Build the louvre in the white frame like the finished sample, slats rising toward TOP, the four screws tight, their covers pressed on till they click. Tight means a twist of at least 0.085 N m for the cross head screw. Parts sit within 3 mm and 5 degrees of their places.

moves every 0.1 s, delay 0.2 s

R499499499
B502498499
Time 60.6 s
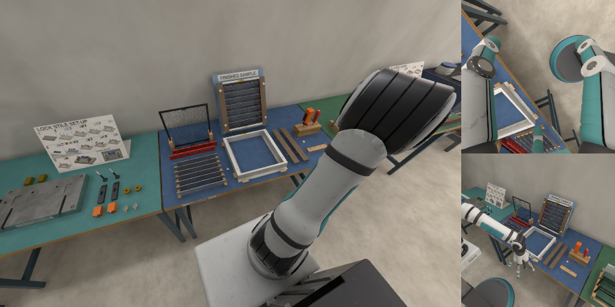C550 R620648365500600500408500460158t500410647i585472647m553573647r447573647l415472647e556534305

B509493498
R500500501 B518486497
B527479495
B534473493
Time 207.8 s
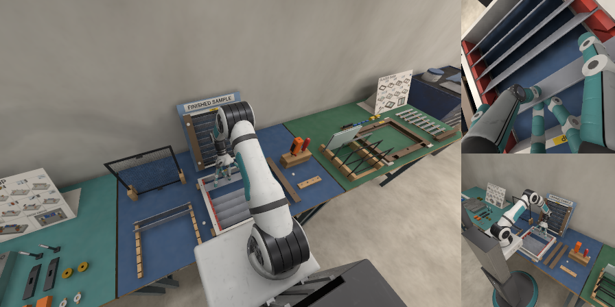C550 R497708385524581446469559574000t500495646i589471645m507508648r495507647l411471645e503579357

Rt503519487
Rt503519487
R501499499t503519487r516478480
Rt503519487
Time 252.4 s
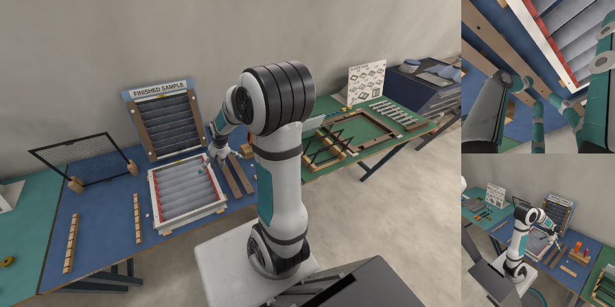C550 R484669389493598516461482591034t500475646i612464630m514520646r485520647l388464629e516534314

R493495497502500501500t500501500i501500499m500499500r501499500
R484490494505500502500t500504500m498496500r503496500
R475485491508500503500t500505500
R468481488509499504500t500502499m499498499r501498499
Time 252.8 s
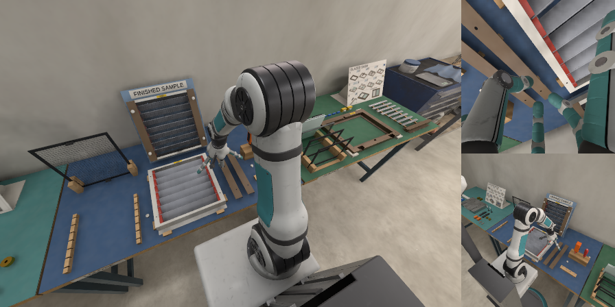C550 R482668388492598518462480590034t500475646i611464631m515520647r486520647l388464629e516533313

R463479487510499505500t500508496i500500499m495494496r505493496l503501503
R461480487510500505500t500501500i502499498m499499500r501499500l499500500
R459481488511500505500t500506498i501500499m496496498r504495498l502501502
R459483489511500505500t500510495i499500500m494492496r506492495l504501503
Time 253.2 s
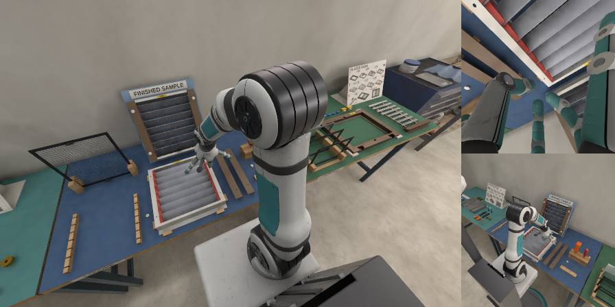C550 R467660384487594531463466586021t500482644i609465632m511515645r489515645l388464630e515530304

R460485489510500505500t500498501i503499497m501501501r498502501l499499499
R462487489510500505500t500494503
R462488489510500505500l496499497
R462489489510500505500m502503502l497499497
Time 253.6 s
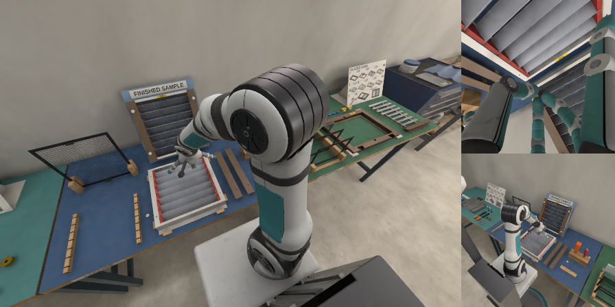C550 R449653380481587546465451580013t500486643i607465634m509512644r492511644l392465634e514529298

R460489490510500505500
R458488490511500506500i504499496
R456487491512500506500
R455487492512500506500
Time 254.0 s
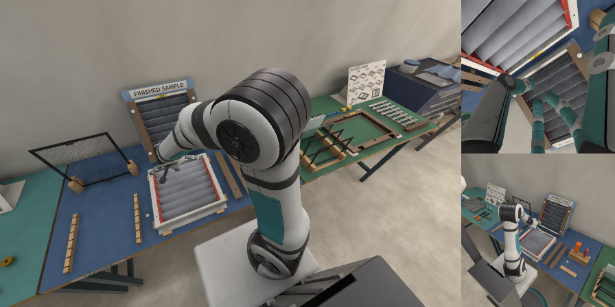C550 R431648376476578558469437571025t500479646i610464632m512516647r488516646l388463630e509530297

R454487493512500506500
R455487492512500505500
R455487490512499505500
R455487489512499506500
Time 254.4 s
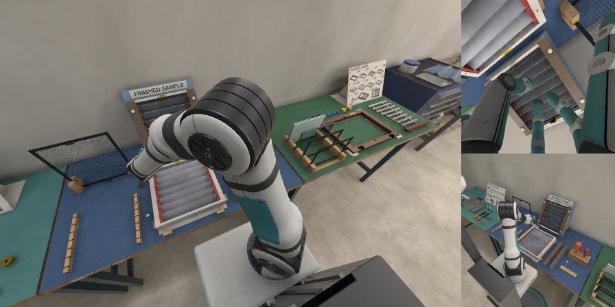C550 R411643373470564571474423559025t500479646i610465632m512516647r488516646l387463629e499533296

R456488490512500506500
R456488490511500505500
R456489491511500505500
R457491494511500505500
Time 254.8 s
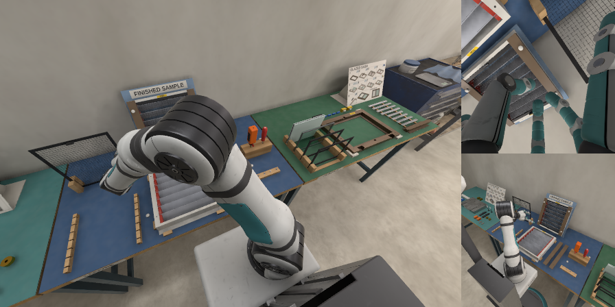C550 R391638369466549580480413545025t500479646i610465632m512516647r488516646l387463629e487538295

R458493497510499504500
R458495498510499504500
R458496498510499505500
R459496498510500505500
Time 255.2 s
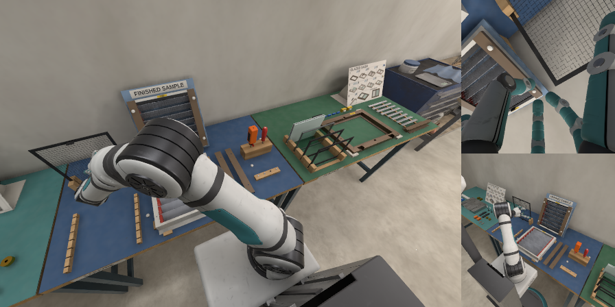C550 R372634367463534587486406531025t500479646i610465632m512516647r488516646l387463629e475547295

R458495498509500504500
R458495498509499504500
R459496499509499504500
R461497500509500504500
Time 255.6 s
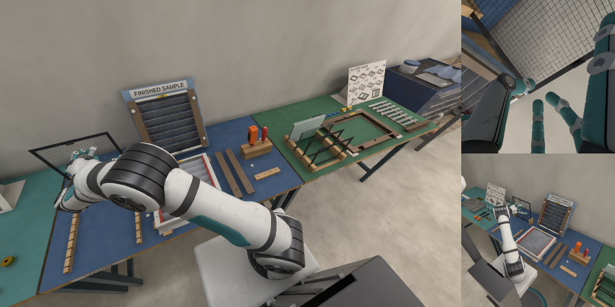C550 R353632367462520590492402518025t500479646i610465632m512516647r488516646l387463629e462560294

R464498502508500503500
R471498507505499502500
R479497510503499502500
R488497510
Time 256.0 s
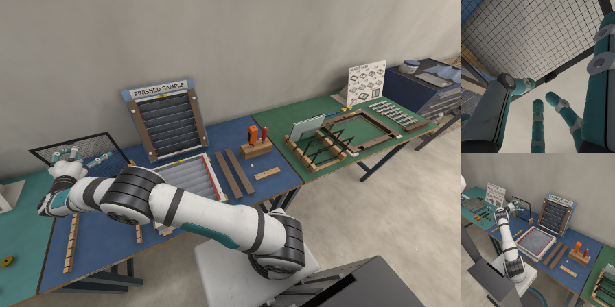C550 R336631368462507592496400507025t500479646i610465632m512516647r488516646l387463629e451578294

R494498507
hold
hold
hold
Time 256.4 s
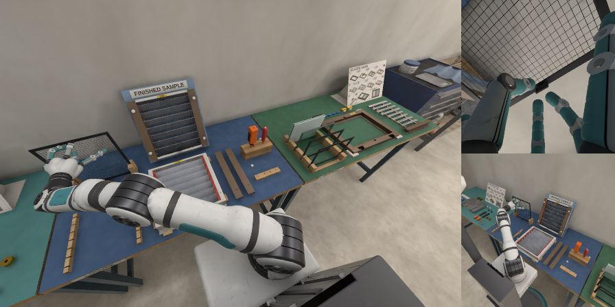C550 R331631371462505592498400505025t500479646i610465632m512516647r488516646l387463629e448587296

hold
hold
hold
R502498500
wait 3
R501497501
R500496502
R499495504
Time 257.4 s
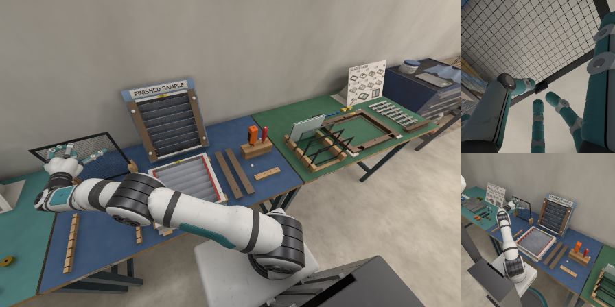C550 R331631371461505592498400505025t500479646i610465632m512516647r488516646l387463629e448587296

R499494505
R499494505
R499495505
R499497506
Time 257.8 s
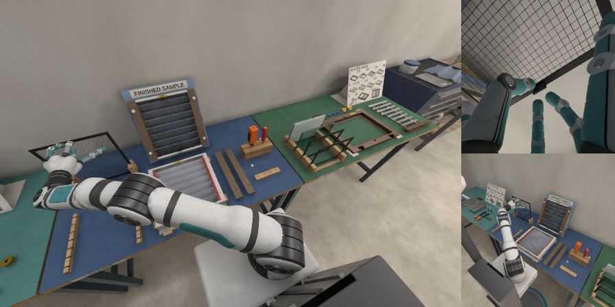C550 R330629373461505592498400505025t500479646i610465632m512516647r488516646l387463629e448588297

R499497507
R499499507
R499499506
R500499505
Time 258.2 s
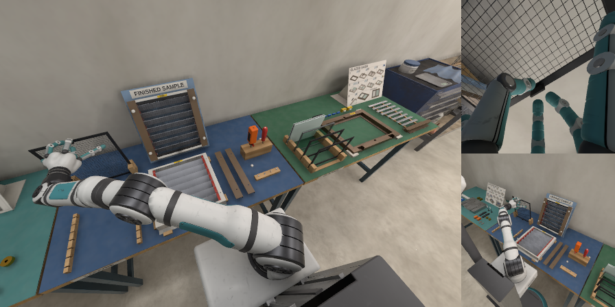C550 R328628376461505592498400505025t500479646i610465632m512516647r488516646l387463629e447590298

R500498504
hold
hold
hold
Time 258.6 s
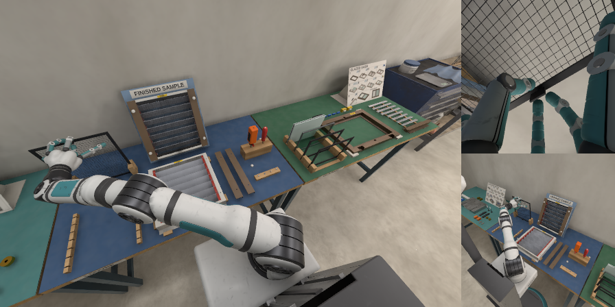C550 R327629379461505592498400505025t500479646i610465632m512516647r488516646l387463629e447593300

R502498499t500503500i503499497m498497500r502498500
Rt500505500m497496500r503496500
Rm497496500
Rt500505500m497495500r503496500
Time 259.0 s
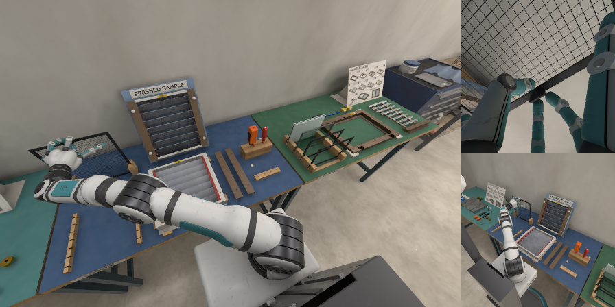C550 R327629379461505592498400505023t500481646i610464632m511515647r488516647l387463629e447593300

R502498499t500505500m497495500r503496500
Rm497495500r503496500
Rt500505500m496495499r503496500
Rt500505500m496495500r503496500
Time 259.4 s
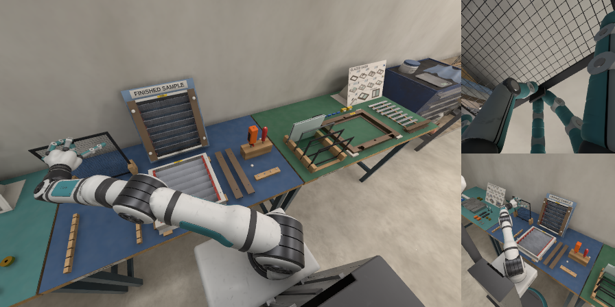C550 R327629379461505592498400505011t500487647i611464631m508510647r492511647l387463629e447593300

Rt500505500m499499499r504495500
Rt500500499r505494502
Rt500505497i502499498m495493496r506492499
Rt500515490i499500500m489485490r509488488l504501504
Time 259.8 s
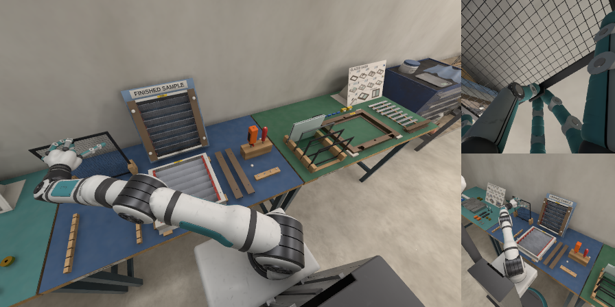C550 R327628379461505592498400505005t500491648i611464631m507509648r493509649l387463629e447593300

Rt500524483i497501503m484480484r514482479l506502505
Rt500526481i494502505m483479482r515481477l506502505
Ri494502505r515479479l506502505
R502498499i494502504l506502505
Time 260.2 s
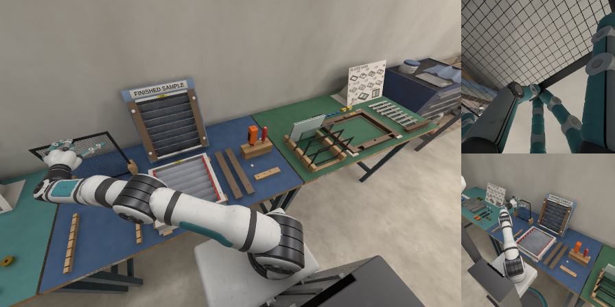C550 R327628379461505592498400505001t500492646i607465634m506506647r494508649l391465633e447593300

R502495499t500524482i495502504r514478481l506502505
R502492499l506502504
R503487500500500500500i495501503l505502504
R503483500i498500501m485481483r514479482
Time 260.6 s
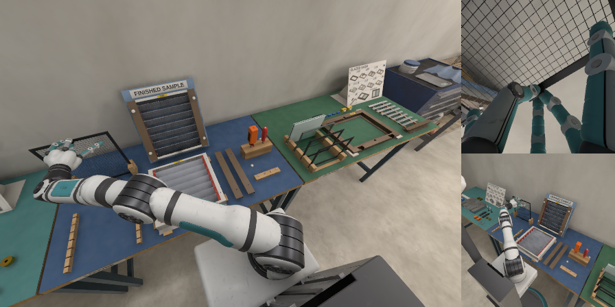C550 R327628379461505592497400505001t500492646i601467639m505505647r494508648l398467638e447593300

R503484500l504502503
R502487499i498501501l501500500
R502491499
R502493499t500525482i497501502m485479482r515481483l499499499
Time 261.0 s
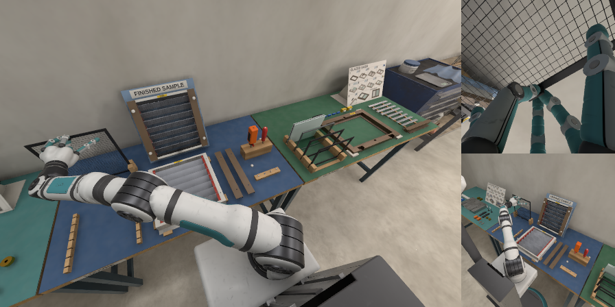C550 R327623379461505592498400504001t500492646i599468641m505505647r494508648l403469642e448590300

Ri497501502m485480482l503501501
hold
hold
R502495499l505502502
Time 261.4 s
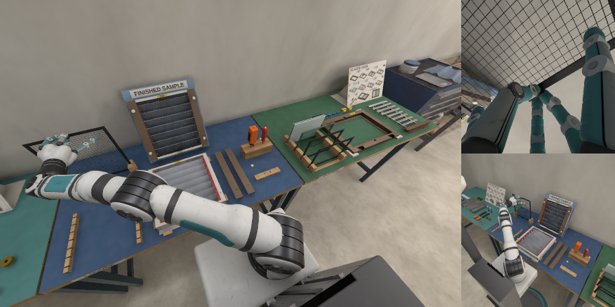C550 R327621379461505592498400505000t500492646i595469643m505505647r494506647l404469642e448589299

R502491499
R502486499
R503483498
R503481498
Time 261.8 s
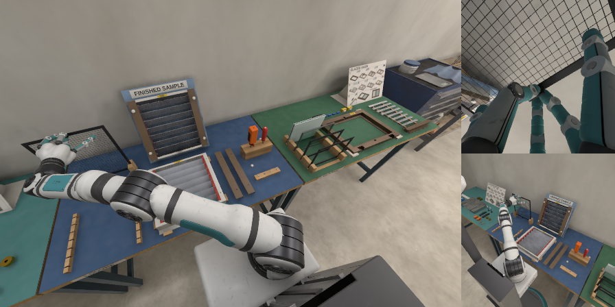C550 R327619379461505592497400505000t500492646i594469643m505505647r494506647l409471644e448588299

R503481499
R503480499
R502481499t499525481m486479482r514480482l501500501
R502485499
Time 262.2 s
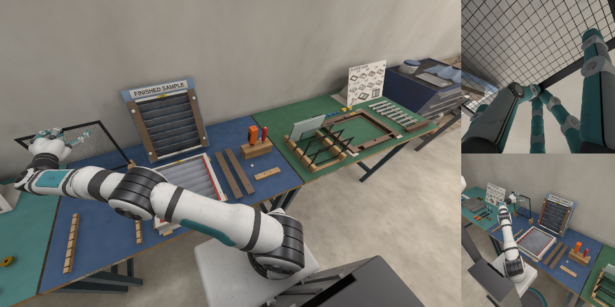C550 R328612378461505592498400505000t500492646i594469643m505505647r494506647l410471644e449585299

R502490500
R502494500
hold
R502498499
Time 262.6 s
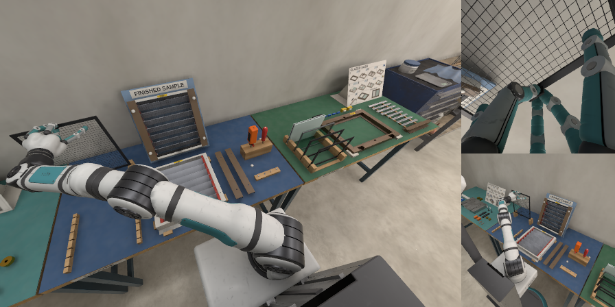C550 R328607379461505592497400505000t500492646i594469643m505505647r494506647l411471645e450583299

Rt499524482
hold
hold
R504498496
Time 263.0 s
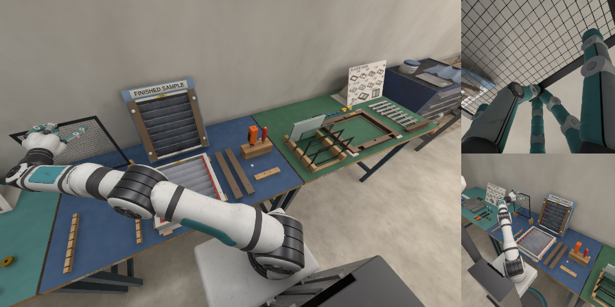C550 R327607379461505592497400505000t500492646i594469643m505505647r494506647l411471645e450583299

R507497493499500499500
R511497489497500499500
R515497487496500499500t499524482m487479482r513479481
R519498488496500499500
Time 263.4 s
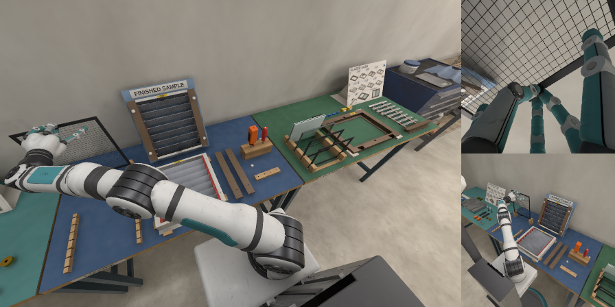C550 R329607377461507592497400506000t500492646i594469643m505505647r494506647l411471645e451580298

R523498491496500498500
R528498494496500498500
R531498496496501498500
R531499498495501498500
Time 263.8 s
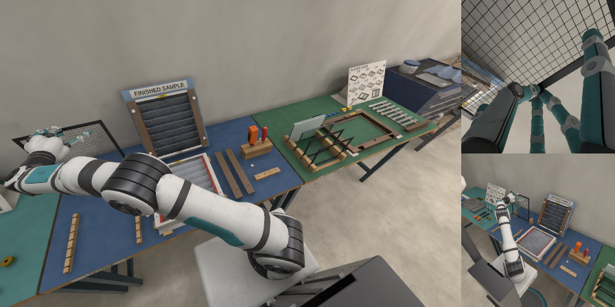C550 R337607372461513591494401512000t500492646i594469643m505505647r494505646l411471645e456569296

R530499498495500498500
R531499497496500498500
R532499497496501498500
R532499497495501499500
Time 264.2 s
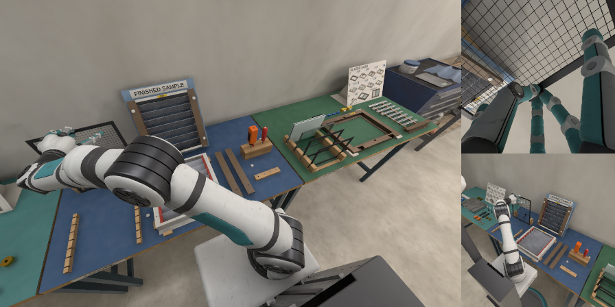C550 R349607371461520590492402518000t500492646i594470643m505505647r494505646l411471645e465557295

R531499497495500499500
R531499497496500498500t499525482m488479483r512479482
R531499497496501498500
R531499497496501498500
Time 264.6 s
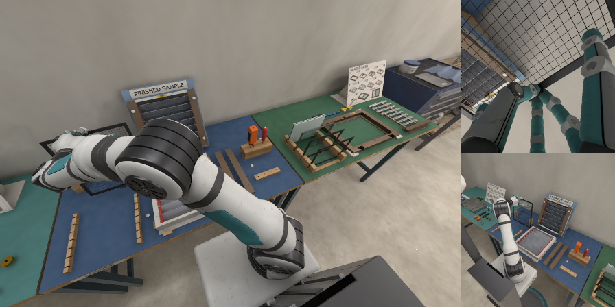C550 R362608370462526589490403524000t500491646i594469643m505505647r494505646l411471645e475547294

R532500498495500498500
R532500498495500498500
R530499497496500498500
R525499497497501498500
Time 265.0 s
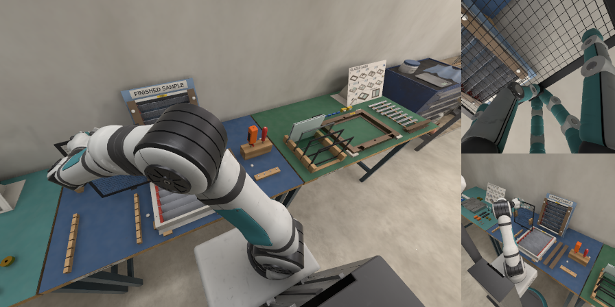C550 R375608369463533587487406530000t500491647i594470643m505505647r494505646l411471645e485540293

R519499498497501499500
R510499499
hold
R502499499
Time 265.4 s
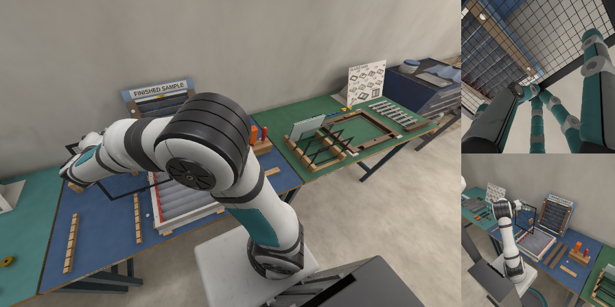C550 R384609368464537585485407534000t500491647i594470643m506504647r494505646l411471645e492535291

hold
Rt499525481m489479483r511479482
hold
hold
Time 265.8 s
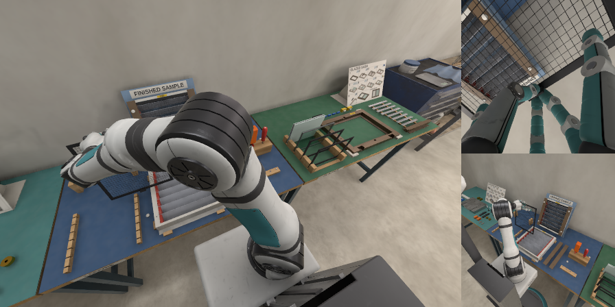C550 R384609368464537585485407534000t500491647i594470643m506504647r494505646l411471645e493535291

R506499499
R513499497499500500500
R521499496498500499500
R526500496498500499500t499526481m489479484r510479483
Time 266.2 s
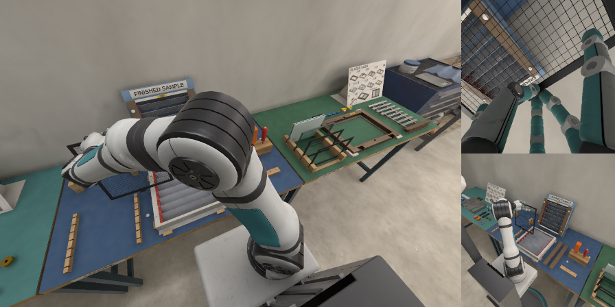C550 R386609368464538585485407535000t500491647i594470643m506504646r494504646l411471645e494535291

R528501496497499499500
R528502495
R529502495498500500500
R528502495497500500500
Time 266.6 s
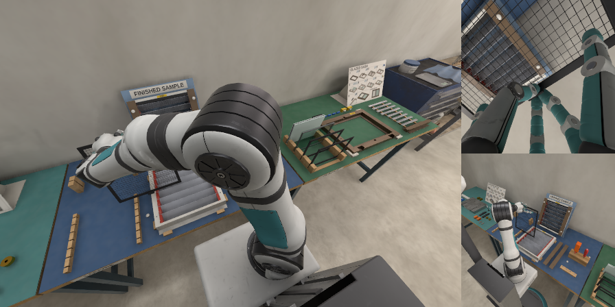C550 R396610366463541584484409538000t500491647i594470643m505504647r494504646l411471645e501531289

R527501496497500499500
R527501496497500499500
R527501496497500499500
R528501496t499526481m490479484
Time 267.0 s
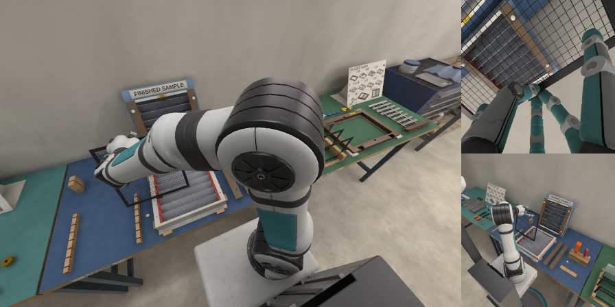C550 R407611365463544582483410541000t500491647i594470643m505504647r494504646l411471645e511528287

R528502496498500499500t499526481
R528502495497500499500t499526480
R528501496497500499500t499526480m491479484
R528501496497500499500t499526480
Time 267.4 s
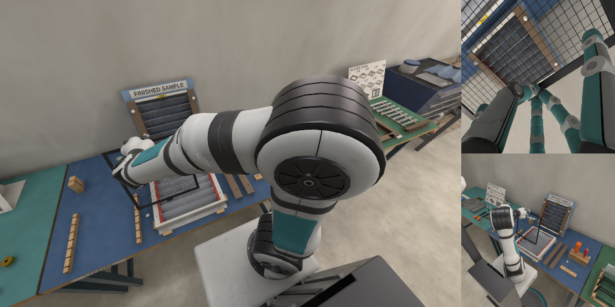C550 R418612363464547580482412543000t500490647i594470643m505504647r494504646l411471645e520527284

R527502497t499527480r509479483
R524502497498501499500t499527481
R520503497498500499500t499527481r509479484
R517504498498500500500t499527481
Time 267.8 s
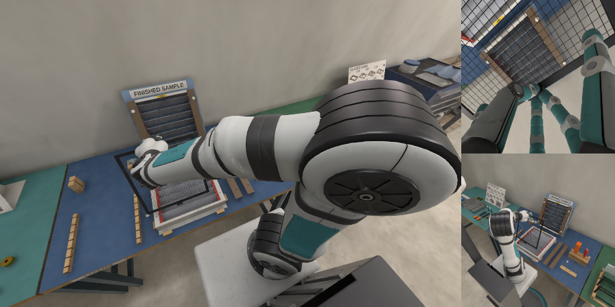C550 R429613361464550579481413546000t500490647i594470643m506504646r494504646l411471645e530526281

R516505498498501500500t499527480m491480485
R514505498498501499500t499527480
R513505498498500499500t499527480
R512504498t499527480
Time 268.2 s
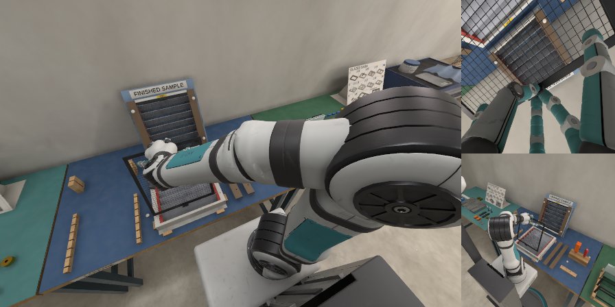C550 R436616360465552577481415549000t500490647i594470643m506504646r494504646l411471645e536526278

R510504498t499527480m492480485
R507503499499500499500t499527480
Rt499527479
Rt499528479
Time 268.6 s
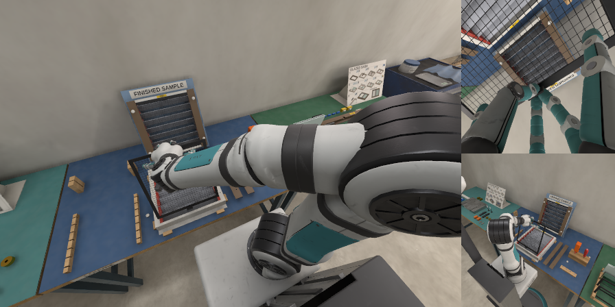C550 R440618359465554577480416550000t500490647i594470643m506504646r494504646l411471645e539527277

Rt499527479
Rt499527479
Rt499527479r508480484
Rt499527480m492480486
Rt499528480
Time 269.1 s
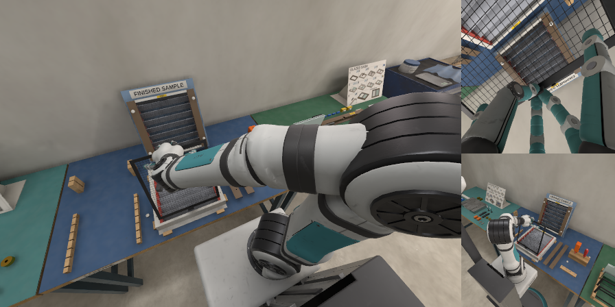C550 R441618359465554576479416550000t500490647i594470643m506504646r494504646l411471645e539527277

Rt499528480m493480486
Rt499528480
R502499500t499528479r508480485
Rt499528479
R502500500t499528479
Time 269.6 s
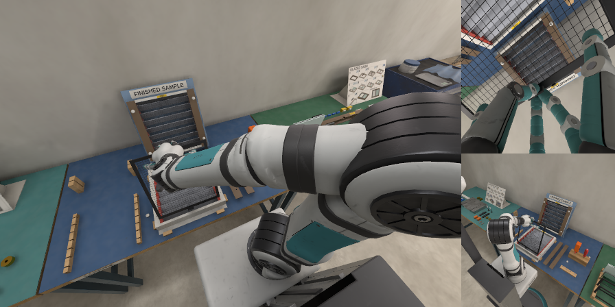C550 R441618359465554576479416550000t500490647i594470643m506504647r494504646l411471645e539527277

R501501500t498528479
R501502501500500501500t498528479
R502502501t498528479
R502502501t498528479r507480485
R501502500499499500500t498528479m494480486
